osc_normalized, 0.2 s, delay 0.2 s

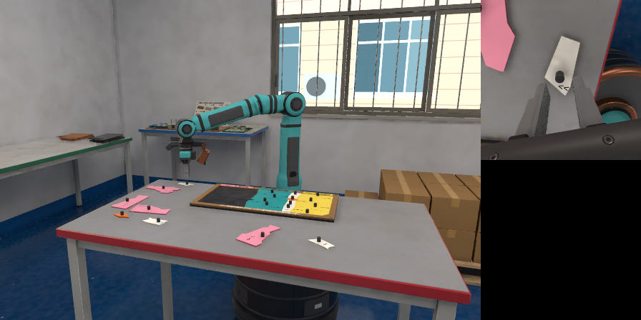R 378 -412 50, 0 0 -100, -94 -33 0, 28. Base. Camera 1852 340 477, -93 -31 -21, -31 95 0

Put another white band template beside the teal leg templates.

[0.005, -0.005, -0.133, 0.000, 0.000, 0.000, 0.50, 0.000, 0.000, 0.000]
